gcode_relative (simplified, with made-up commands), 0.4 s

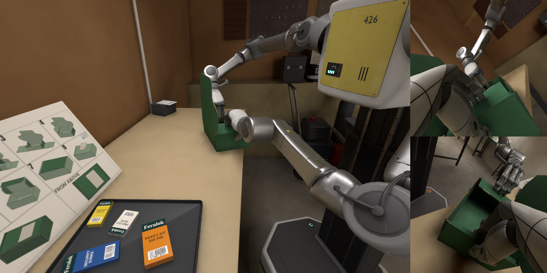R 418 -392 910, 0 0 -100, -3 100 0, 3, tips 16 36 135, 25 55 136, 6 56 134, -11 57 131. L 403 -193 936, 4 -64 -77, -5 77 -64, 49, tips 12 -8 133, 25 -72 135, 6 -73 136, -11 -73 131. Camera 636 527 1263, -14 -89 -43, -98 17 -4

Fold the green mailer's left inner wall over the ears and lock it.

T1 G91 G1 X0.0 Y0.0 Z0.0 A0.0 B0.0 C0.0 S0.0
T2 G91 G1 X0.4 Y-5.8 Z-6.4 A10.0 B0.6 C0.1 S47.8
T2 M100 (middle) 1.3 2.8 -2.0
